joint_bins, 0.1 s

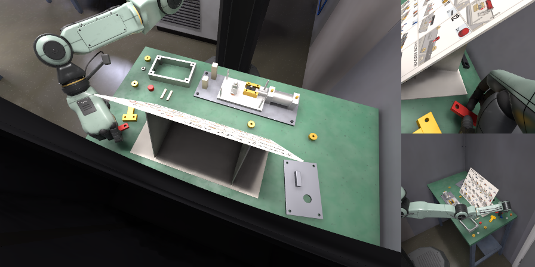R joints 25 68 30 36 -85 -71, 818 -207 851, 2 2 -100, 69 73 2, 5, tips 22 38 129, 24 70 131, 8 54 75, -13 51 68. Torso joints 474. Base. Camera 964 136 1405, -37 -14 -92, -33 94 -1

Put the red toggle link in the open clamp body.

129 126 134 128 124 130 0 128 128 128 128 128 128 128 128 128 128 128 128 128 128 128 128
